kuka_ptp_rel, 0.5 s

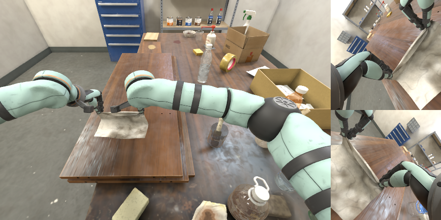R joints 99 24 -70 81 74 -91 96, 615 83 108, 8 0 -100, 97 21 8, 0, tips 13 34 106, 18 43 106, 5 41 106. L joints 80 74 -61 107 79 -68 66, 617 235 109, 9 0 -100, -97 21 -9, 0, tips 12 -33 105, 18 -41 105, 5 -40 105. Torso joints 148. Camera 220 0 481, 73 -2 -69, -2 -100 1

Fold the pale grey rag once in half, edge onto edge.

R: PTP_REL {A1 -3.21, A2 1.61, A3 -4.65, A4 13.83, A5 -12.79, A6 -6.20, A7 14.70}
R: GRIP(0.2)
L: PTP_REL {A1 -9.92, A2 4.74, A3 2.40, A4 13.63, A5 -23.06, A6 4.16, A7 14.29}
